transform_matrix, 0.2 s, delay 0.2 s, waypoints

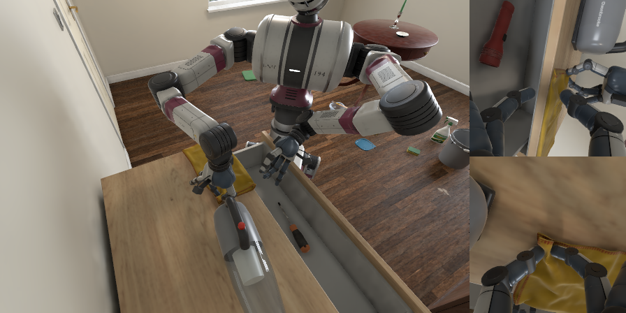R 567 -130 199, -1 -2 -100, -31 -95 2, 7, tips 0 -13 144, 23 100 131, 0 11 145, -23 101 131. L 436 -17 203, 78 -46 -42, 36 -21 91, 32, tips 0 25 145, 23 -102 130, 0 -24 147, -23 -103 129. Camera 962 45 826, -65 -21 -73, -31 95 0
right matrix: 0.952 -0.306 -0.007 0.567 -0.306 -0.952 -0.018 -0.130 -0.001 0.019 -1.000 0.199; gripper: 0.007; thumb: 0.000 -0.013 0.144; index: 0.023 0.100 0.131; middle: 0.000 0.011 0.145; ring: -0.023 0.101 0.131
left matrix: 0.503 0.364 0.784 0.436 0.864 -0.213 -0.456 -0.017 0.001 0.907 -0.422 0.203; gripper: 0.032; thumb: 0.000 0.025 0.145; index: 0.023 -0.102 0.130; middle: 0.000 -0.024 0.147; ring: -0.023 -0.103 0.129

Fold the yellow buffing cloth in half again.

right matrix: 0.951 -0.309 -0.006 0.567 -0.309 -0.951 -0.021 -0.130 0.001 0.022 -1.000 0.201; gripper: 0.011; thumb: 0.000 -0.015 0.144; middle: 0.000 0.013 0.146
left matrix: 0.503 0.372 0.780 0.436 0.864 -0.220 -0.453 -0.017 0.003 0.902 -0.432 0.203; gripper: 0.031; ring: -0.023 -0.102 0.129
